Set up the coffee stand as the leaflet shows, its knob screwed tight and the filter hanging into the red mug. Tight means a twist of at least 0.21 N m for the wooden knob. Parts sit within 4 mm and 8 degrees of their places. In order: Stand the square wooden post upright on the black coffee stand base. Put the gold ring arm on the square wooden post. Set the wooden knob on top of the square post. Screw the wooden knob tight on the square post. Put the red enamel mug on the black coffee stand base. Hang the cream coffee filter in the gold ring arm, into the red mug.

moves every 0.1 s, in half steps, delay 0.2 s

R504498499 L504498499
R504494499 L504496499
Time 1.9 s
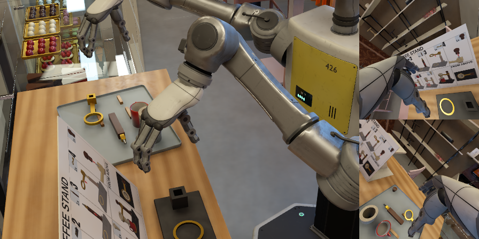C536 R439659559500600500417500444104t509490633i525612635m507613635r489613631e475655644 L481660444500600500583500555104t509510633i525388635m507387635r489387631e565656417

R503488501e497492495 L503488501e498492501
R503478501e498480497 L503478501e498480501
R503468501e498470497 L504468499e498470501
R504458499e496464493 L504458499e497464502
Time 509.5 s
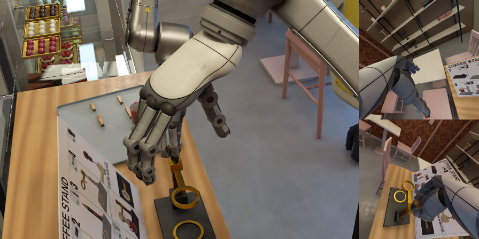C536 R483680471500600500473500404021t516532634i526569635m507570634r489544566e485583568 L491603375500600500583500556104t509510633i525388635m507387635r489387631e575600347

Rt500501500i501500500m501500500r500500502
Rt500499500i500501500m500501500
hold
Rt500500499i500501500m500501500
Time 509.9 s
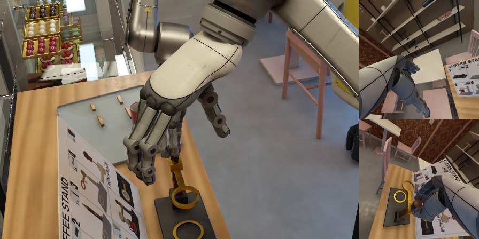C536 R483680471500600500473500404025t515530634i526570635m507571635r489544566e485583568 L491603374500600500583500556104t509510633i525388635m507387635r489387631e575600347

Ri500501500m500501500
Rt500497500i500504500m500505500
Rt499496500i500504500m500504500
Rm500502500
Ri500502500r500500502
Rm500501500r500500504
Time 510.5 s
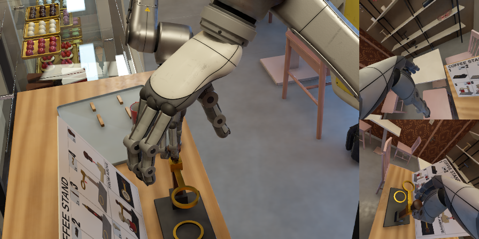C536 R483680471500600500473500404033t515526634i526575635m507575635r489544566e485583568 L491603374500600500583500556104t509510633i525388635m507387635r489387631e575600347

Ri500501500
Ri500501500r500500503
hold
Rt500503500i500497500m500497500r500500502
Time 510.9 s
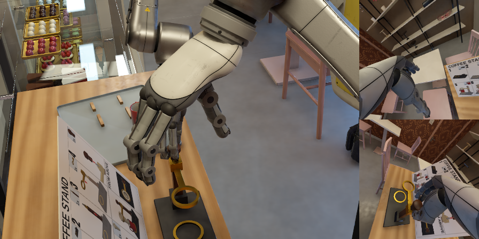C536 R483680471500600500473500404035t514525634i526576635m507576635r489544570e485583568 L491603374500600500583500556104t509510633i525388635m507387635r489387631e575600347

Rt501504500i500496500m500496500
Ri500496500
Rt500503500i500496500m500496500
Rt500503500i500496500m500496500
hold
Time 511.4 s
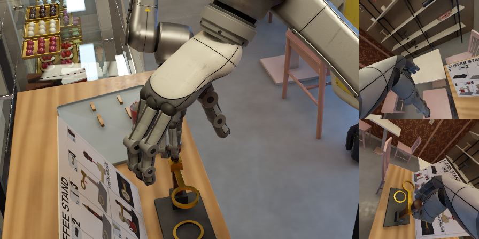C536 R483680471500600500473500404027t515529634i526572635m507572635r489544572e485583568 L491603375500600500583500556104t509510633i525388635m507387635r489387631e575600347

Rt500506499i499498499m500498499r500500499
Rt501512497i499496498m500496498r500500497
Rt501516495i499494498m500494497
Rt501515495r500500497
Rt501516496i499492499m500492498r500500497
Rt501515496i499492498r500500497
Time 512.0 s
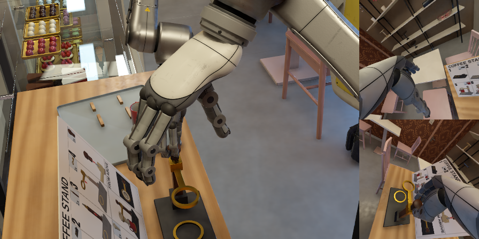C536 R483680471500600500473500404022t515531633i526569635m507570634r489544569e485583568 L491603375500600500583500556104t509510633i525388635m507387635r489387631e575600347

Rt501515496r500500497
Rt501515496i499493498r500501497
Rt501514496i499494498m499494497r500501497
Rt500507498i499497499m500497499r500500499
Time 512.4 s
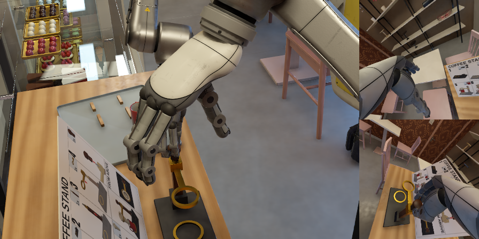C536 R483680471500600500473500404022t515531634i526568635m507570635r489544565e485583568 L491603374500600500583500556104t509510633i525388635m507387635r489387631e575600347

Rt500501500i500499500m501500500r500499502
Rt500499500i500501500m500501500
Rm500501500
Rt500499500i500501500m500501500
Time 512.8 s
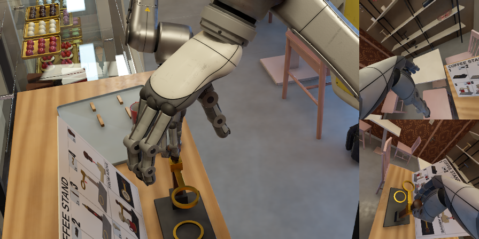C536 R483680471500600500473500404025t515529634i526570635m507571635r489544565e485583568 L491603374500600500583500556104t509510633i525388635m507387635r489387631e575600347

Ri500501500m500501500
Rt499496500i500505500m500505500
Rt499495500i500506500m500505500r500500503
Rt499497500r500500504
Rr500500504
Rr500500503
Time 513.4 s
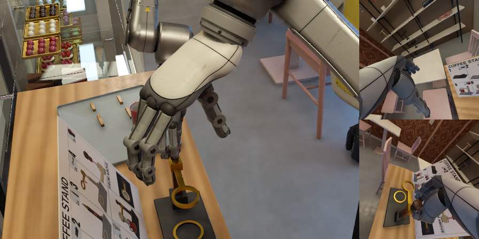C536 R483680471500600500473500404035t514525634i526575635m507576635r489544567e485583568 L491603374500600500583500556104t509510633i525388635m507387635r489387631e575600347

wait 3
Rt501503500i500497500m500497500
Rt501505500i500496500m500495500
Ri500496500
Rt501504500i500496500m500495500
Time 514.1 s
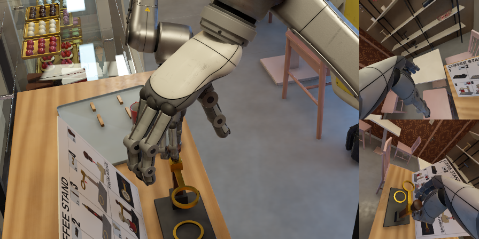C536 R483680471500600500473500404033t515526634i526575635m507575635r489544571e485583568 L491603374500600500583500556104t509510633i525388635m507387635r489387631e575600347

Rt501503500i500496500
Rt500504499i499499500m500498499
Rt501511497i499497499m499496498r500500497
Rt501516495i499495498m499493497
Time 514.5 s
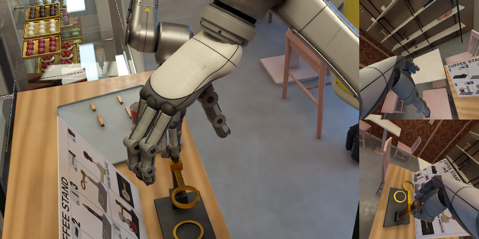C536 R483680471500600500473500404025t515529634i526570635m507571635r489544571e485583568 L491603375500600500583500556104t509510633i525388635m507387635r489387631e575600347

Rt501515496i499494498r500500497
Rt501515496i499493498m500492497r500500497
Rt501514496r500500497
Rt500515496r500500497
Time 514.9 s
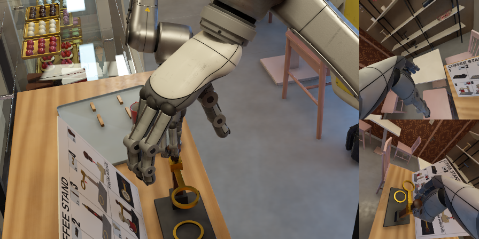C536 R483680471500600500473500404022t515531633i525569635m506570635r489544567e485583568 L491603375500600500583500556104t509510633i525388635m507387635r489387631e575600347

Rt500515496r500501497
Rt500508498i500497499m500496499r500500499
Rt500500499i500501500m499500500r500500502
Rt500499500m500501500
hold
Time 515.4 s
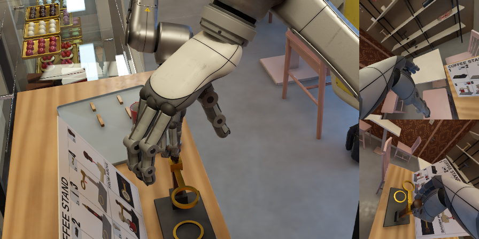C536 R483680471500600500473500404023t515531634i526569635m507570635r489544564e485583568 L491603375500600500583500556104t509510633i525388635m507387635r489387631e575600347

Rt500499500i500501500m500501500
Ri500502500m500502500
Rt500497500i500504500m500504500
Ri500503500
hold
Ri500502500m500502500r500499503
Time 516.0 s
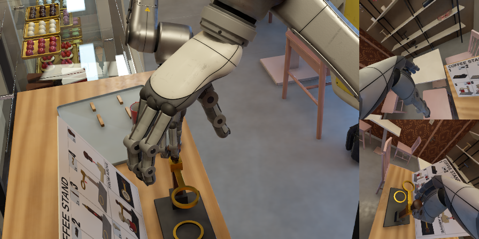C536 R483680471500600500473500404030t515527634i526573635m506574635r489544566e485583568 L491603374500600500583500556104t509510633i525388635m507387635r489387631e575600347

Rt500499500r500499504
Rr500500504
Ri500501501
hold
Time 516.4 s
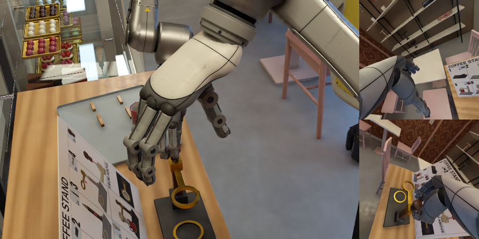C536 R483680471500600500473500404034t515526634i526575635m506576635r489543569e485583568 L491603374500600500583500556104t509510633i525388635m507387635r489387631e575600347

Rt500502500i500498500m500497500r500500501
Rt500503501i500494500m500496501
hold
Rt501503500i500495500m500495500
Ri500499500m500499500
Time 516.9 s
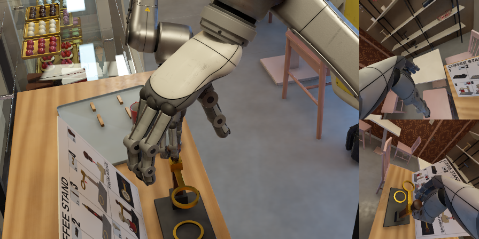C536 R483680471500600500473500404028t515528634i526572636m506573636r489543571e485583568 L491603374500600500583500556104t509510633i525388635m507387635r489387631e575600347

Rt501507498i500497499m500496498r500500499
Rt501515496i499493498m500493497r500500497
Rt502523493i498488497m500489496
Rt502523493i498489497r500500497
Rt502523493i498489497m500490496r500500497
